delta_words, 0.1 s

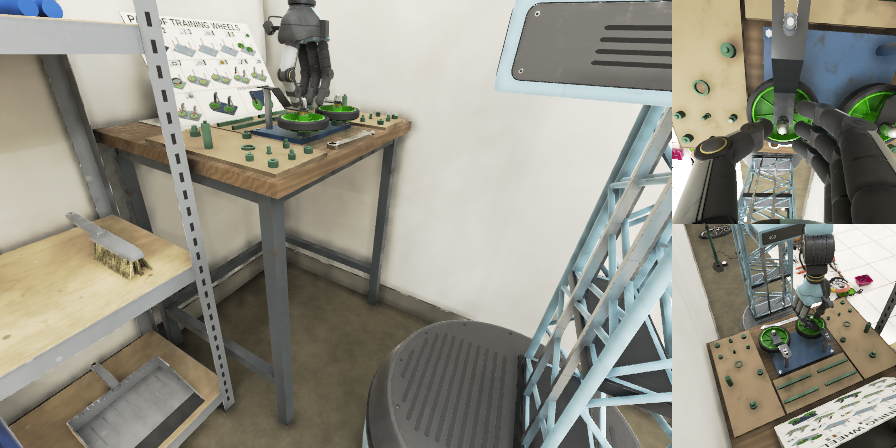R -74 107 814, 0 100 0, 52 0 86, 27, tips 0 -27 176, 30 24 178, 0 24 178, -30 24 178. Base. Camera 1012, 2 49 87, 100 -3 0

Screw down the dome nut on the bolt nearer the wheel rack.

R down 3 near 1 tipaway 0 open 1t500499500i500500500m500500500r500500500 B500500500
